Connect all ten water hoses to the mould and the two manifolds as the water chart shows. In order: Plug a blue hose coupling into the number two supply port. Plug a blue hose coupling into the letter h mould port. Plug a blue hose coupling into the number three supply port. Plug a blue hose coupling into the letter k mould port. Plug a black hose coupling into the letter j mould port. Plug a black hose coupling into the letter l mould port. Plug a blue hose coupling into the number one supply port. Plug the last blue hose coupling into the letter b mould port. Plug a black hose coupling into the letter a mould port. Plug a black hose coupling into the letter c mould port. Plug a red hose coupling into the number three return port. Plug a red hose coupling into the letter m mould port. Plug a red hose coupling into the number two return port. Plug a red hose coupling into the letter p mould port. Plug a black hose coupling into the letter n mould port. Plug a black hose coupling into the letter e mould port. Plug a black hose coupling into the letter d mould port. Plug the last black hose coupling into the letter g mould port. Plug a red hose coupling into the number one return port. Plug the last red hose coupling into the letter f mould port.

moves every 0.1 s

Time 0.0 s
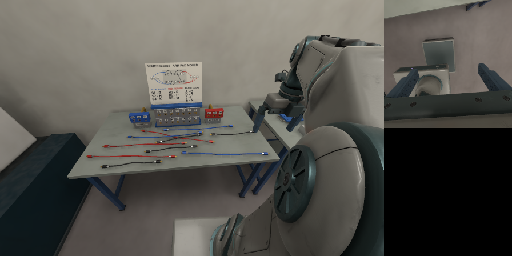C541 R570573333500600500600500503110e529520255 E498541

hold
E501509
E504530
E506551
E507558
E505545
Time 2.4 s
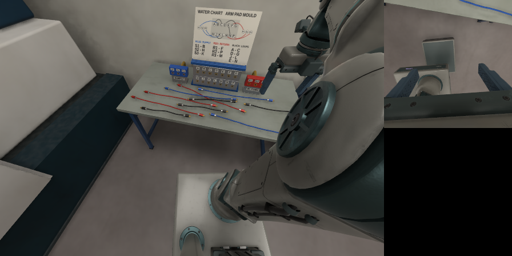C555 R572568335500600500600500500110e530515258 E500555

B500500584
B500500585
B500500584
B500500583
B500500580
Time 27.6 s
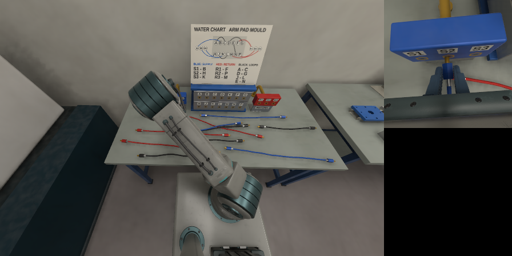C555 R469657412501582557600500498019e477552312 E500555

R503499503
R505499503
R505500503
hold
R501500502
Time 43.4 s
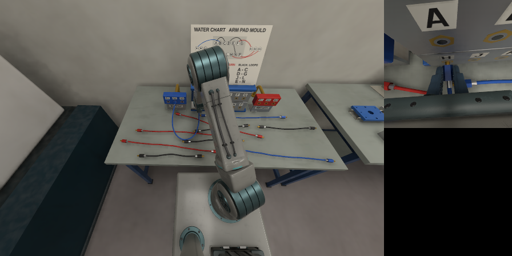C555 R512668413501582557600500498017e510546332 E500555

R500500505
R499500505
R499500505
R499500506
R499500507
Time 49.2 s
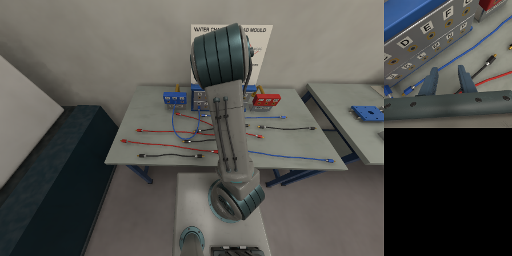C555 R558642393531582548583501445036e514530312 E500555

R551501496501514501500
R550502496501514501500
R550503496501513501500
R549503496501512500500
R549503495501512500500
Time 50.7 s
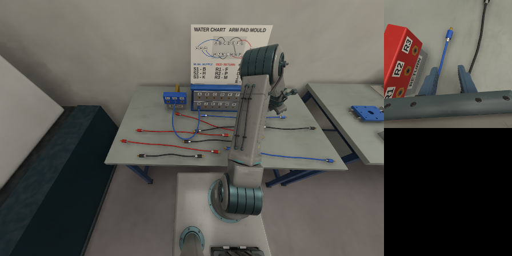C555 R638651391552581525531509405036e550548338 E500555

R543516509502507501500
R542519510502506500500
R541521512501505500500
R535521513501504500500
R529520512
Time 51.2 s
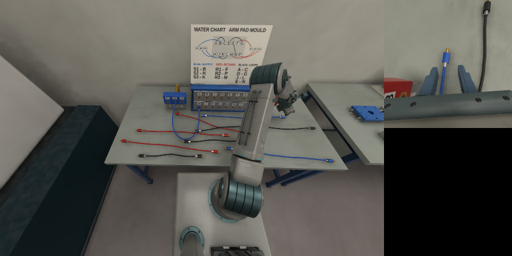C555 R659661396554582520520511403036e565565346 E500555

R520516510502501500500
R514512507
R508506504
hold
R500499500
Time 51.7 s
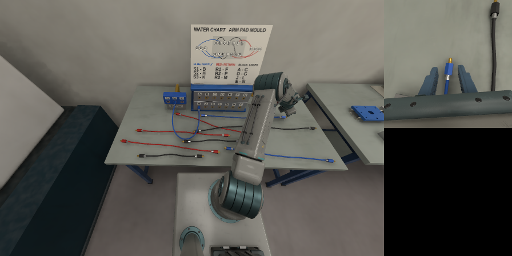C555 R666667400554581521519513403036e571573347 E500555

hold
R500500500500500500497
R500502501500501500500
R501504501500502500500
R501505501501502500500
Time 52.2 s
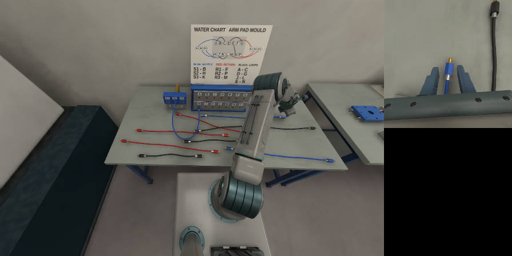C555 R666668400554581521518513402033e571574348 E500555

R501505501501502500500
R501506501
R501506501500501500500
R501506501500502500500
R501505501
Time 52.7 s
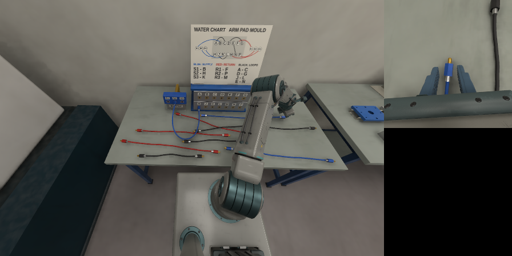C555 R667671400555581520515513402033e571577349 E500555

R501506501501501500500
R502506500501501500500
R501506500500502500500
R501505501
R501505501
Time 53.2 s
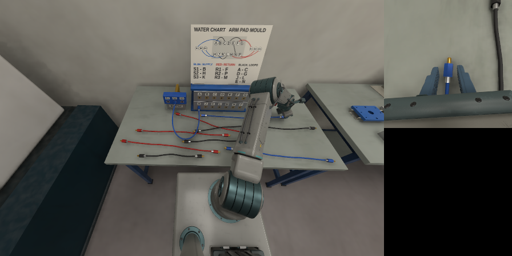C555 R667674401555581519513514402033e571580350 E500555

R502505500
R501506501500501500500
R501506501
R501506501
R501505501501501500500
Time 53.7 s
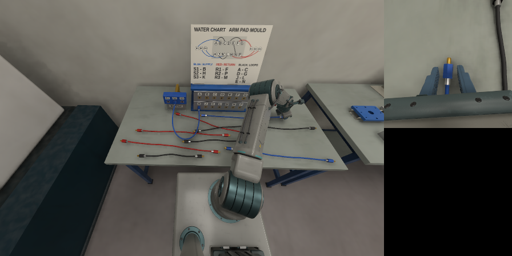C555 R668677401556581518512514402033e572583351 E500555

R501506501
R501506501
R501505500
R500504501
R500502501
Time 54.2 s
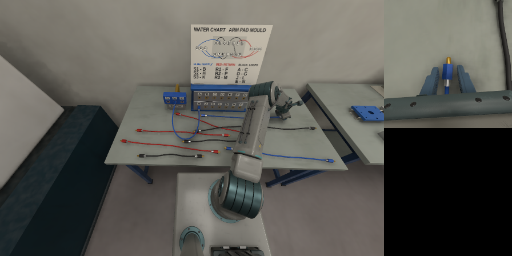C555 R668679402556581518511515402033e572585352 E500555

R500501500
hold
hold
R500500500500501500467
hold
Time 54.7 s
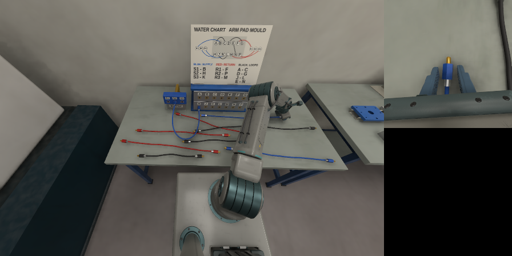C555 R668680402556581518510515402031e572586352 E500555

hold
hold
hold
hold
R501491495499499500500
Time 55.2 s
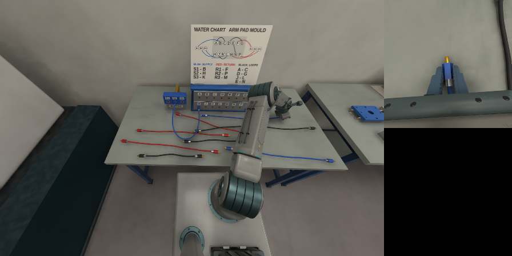C555 R668680402556581518510515402017e572586352 E500555

R503480489497499499500
R505466482496498499500
R505458478496496500500
R505453476496495500500
R504453478495495499500
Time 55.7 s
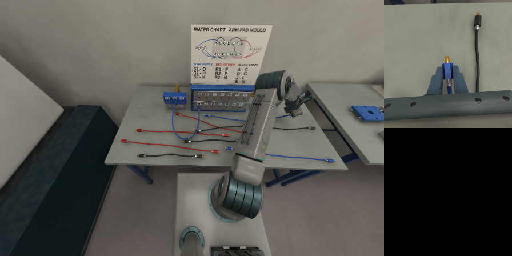C555 R670662393556581516516509402017e571570346 E500555

R503453480495494499500
R502452480496492500500
R502452478497491500500
R501453479497490499500
R499454479497489499500
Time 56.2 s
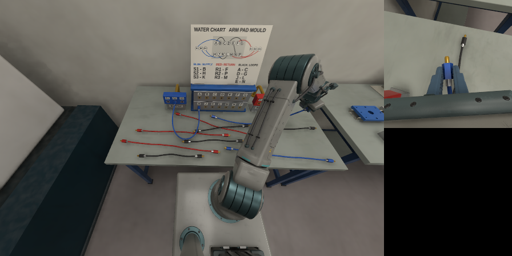C555 R671635381555581519532501405017e570550333 E500555

R496454478498488500500
R489455477500487500500
R480458478500486500500
R470463480500486501500
R464466481499486501500
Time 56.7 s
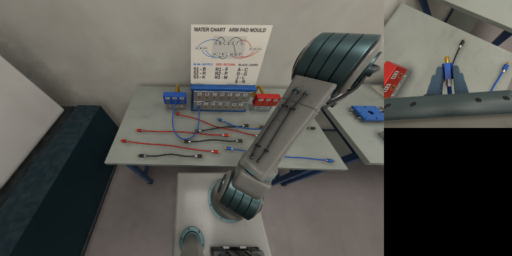C555 R661614369549582531554500416017e567531311 E500555

R460469483499486501500
R457471486500486501500
R455475489500486501500
R453479491500486500500
R450485495500486500500
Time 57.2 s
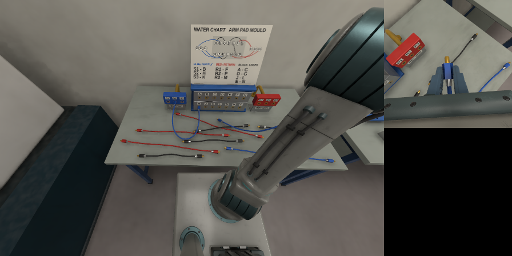C555 R638600363540581543573500432017e554519288 E500555

R449489497500486501500
R448495501499486501500
R447500505499486501500
R446502507499486501500
R446501507500487501500
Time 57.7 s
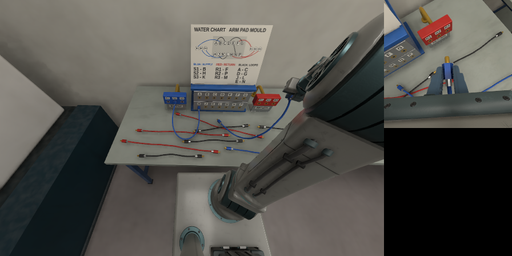C555 R611599364527582550588500453017e544515274 E500555

R447500506500488501500
R450501506500490500500
R469501504500494500500
R489500501
R500500500
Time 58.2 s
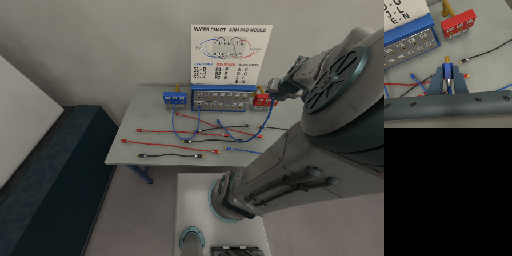C555 R594599366521582554593500463017e539515267 E500555

hold
hold
hold
R500500500
R496500500499499500500
R478501502499495500500
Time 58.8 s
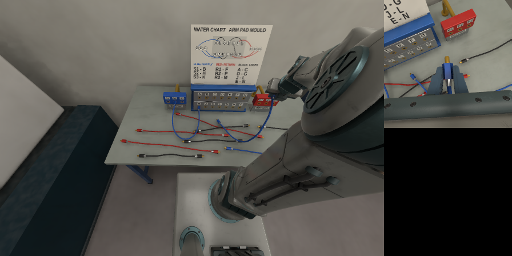C555 R594599366521582553593500464017e539515267 E500555

R459502505500492500500
R448502507500491500500
R447502507500491501500
R448503508500491501500
R448504509500491501500
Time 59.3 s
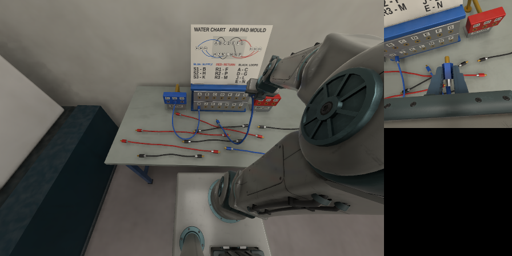C555 R569600370512582556598500478017e536515262 E500555

R447505508500492500500
R447505507500492500500
R448507508500492500500
R449510511500493501500
R449514513500494501500
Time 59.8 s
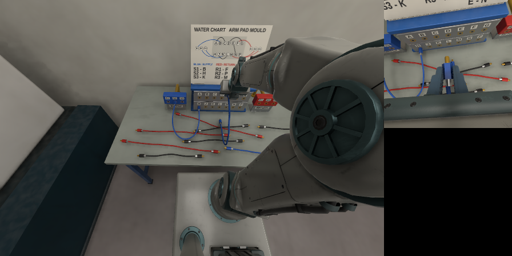C555 R542604375505582557600500492017e535515263 E500555

R450516513500494500500
R452518514500494500500
R453520515500494500500
R454522516500494501500
R455524516500495501500
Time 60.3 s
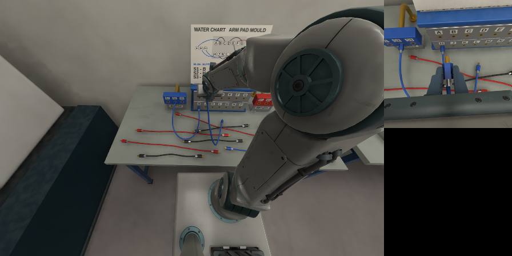C555 R519613381499582557600500501017e536515278 E500555

R458526516500496500500
R460527516500496500500
R462530517500496501500
R464533517500497501500
R467535519
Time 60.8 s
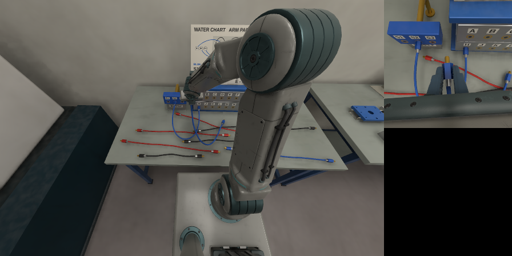C555 R496629391494582556600501510017e531521301 E500555

R471537520
R477540520501502500500
R482542519501504500500e472527536
R487541517500506500500
R492536515500507500500
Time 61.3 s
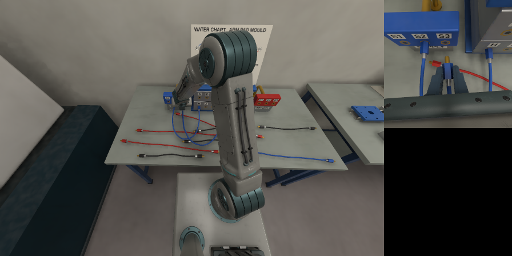C555 R484650401497582557600500505017e517534320 E500555

R496528512500507500500
R497519508500505500500
R499509504
R500503501
hold
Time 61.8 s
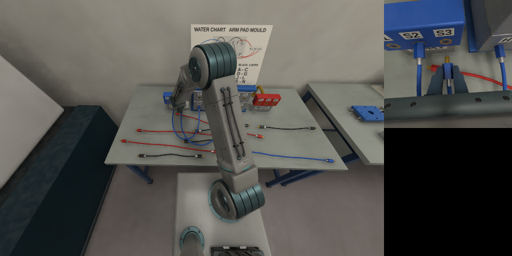C555 R482659404501582557600500498017e512541327 E500555

hold
hold
hold
R501499501
R501498503
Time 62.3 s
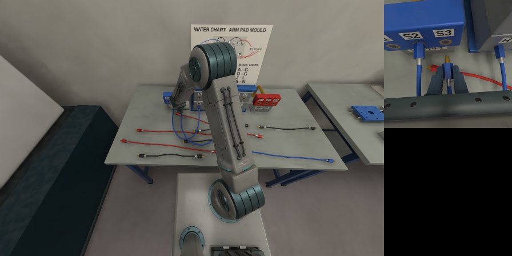C555 R482659405501582557600500498017e512541327 E500555

R500497505501500500500
R500497505
R500498505
R500498505
R500499505
